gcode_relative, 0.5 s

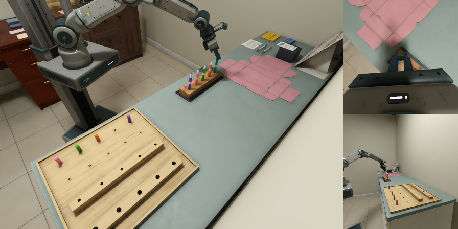R 757 377 146, 47 25 -85, 48 -88 0, 13. Camera 942 -566 657, -30 61 -73, 89 46 2

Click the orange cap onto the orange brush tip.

G91 G1 X-0.5 Y0.0 Z5.5 A0.0 B0.0 C0.0 S29.3
